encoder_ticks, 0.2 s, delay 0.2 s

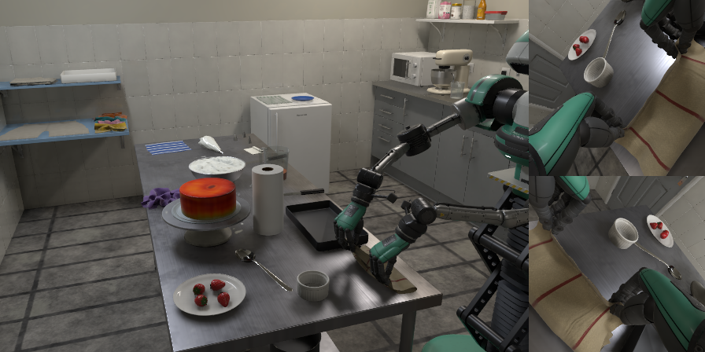R joints 63 18 -69 57 50 -55 22, 625 -80 890, -12 -4 -99, 94 31 -12, 0, tips 13 43 124, 22 51 126, 4 51 125, -13 47 121, -27 49 109. L joints 47 9 -32 58 28 -66 0, 626 103 891, -11 4 -99, -93 35 12, 0, tips 14 -43 125, 21 -51 126, 3 -50 126, -12 -47 122, -28 -49 109. Torso joints 354. Base. Camera 1301 1046 1594, -31 -89 -34, -94 33 -1
2761,2256,1258,2700,2621,1418,2293,0,13,43,124,22,51,126,4,51,125,-13,47,121,-27,49,109,2584,2149,1689,2710,2362,1302,2052,0,14,-43,125,21,-51,126,3,-50,126,-12,-47,122,-28,-49,109,354,0,0,2048

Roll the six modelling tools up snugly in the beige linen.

2754,2251,1231,2680,2609,1463,2323,0,19,76,107,18,30,116,5,40,120,-13,46,121,-27,49,109,2568,2142,1687,2690,2343,1351,2064,0,20,-78,106,19,-30,116,5,-39,120,-12,-47,122,-27,-50,110,354,0,0,2048
